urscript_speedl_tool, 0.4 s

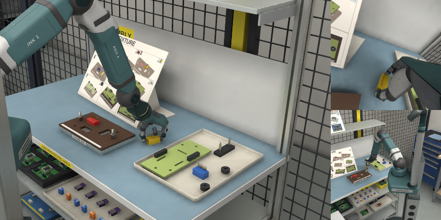R -33 740 1348, -13 97 22, 94 5 34, 30, tips 16 15 124, 15 78 126, 6 43 70. Base. Camera 1608, 1 42 91, 100 -1 0

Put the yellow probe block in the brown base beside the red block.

speedl(in_tool([-0.001, -0.002, -0.007, 0.00, 0.00, 0.00]), a=5)
rq_move(172)
set_thumb([-0.003, 0.000, 0.000])
set_index([0.000, 0.003, 0.000])
set_middle([0.000, 0.000, 0.011])
set_base([0.000, 0.000, 0.000])
